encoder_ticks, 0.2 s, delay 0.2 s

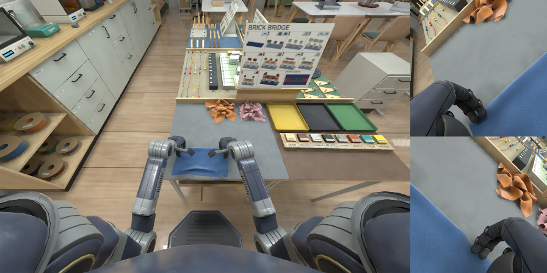R joints -31 3 14 105 -5 -71 8, 453 -96 16, 0 1 -100, 99 15 0, 32, tips 15 23 124, 23 70 126, 6 70 125, -10 40 66, -21 39 60. L joints -31 3 20 106 -2 -71 2, 458 127 18, 0 1 -100, -99 15 0, 32, tips 15 -23 125, 24 -70 125, 6 -70 126, -10 -40 66, -21 -39 60. Torso joints 534. Base. Head 0 54. Camera 105 0 645, 58 0 -81, 0 -100 0
1697,2078,2208,3242,1986,1244,2139,32,15,23,124,23,70,126,6,70,125,-10,40,66,-21,39,60,1696,2078,2280,3250,2023,1238,2066,32,15,-23,125,24,-70,125,6,-70,126,-10,-40,66,-21,-39,60,534,0,0,2048,2049,2667

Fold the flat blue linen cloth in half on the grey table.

1698,2075,2209,3235,1988,1253,2138,17,16,34,122,23,63,124,6,64,124,-10,40,63,-21,39,57,1697,2075,2280,3243,2023,1247,2067,18,16,-33,123,23,-65,124,6,-64,124,-10,-40,63,-21,-39,57,534,0,0,2048,2049,2667
